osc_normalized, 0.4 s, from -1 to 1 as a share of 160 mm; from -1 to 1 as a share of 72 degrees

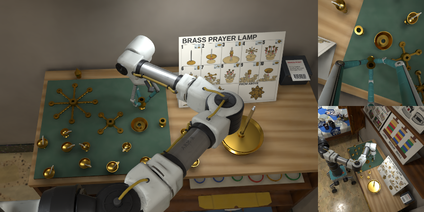R 591 -273 68, 0 0 -100, 12 99 0, 21, tips 0 -16 198, 15 8 199, -15 9 199. Base. Camera -177 -256 1183, 55 -6 -83, -7 -100 3

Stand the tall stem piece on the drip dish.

[0.000, -0.001, 0.092, 0.000, 0.000, 0.000, 0.94, 0.000, 0.019, -0.007, -0.030, -0.008, -0.012, 0.027, -0.017, -0.017, 0.000, 0.000, 0.000]
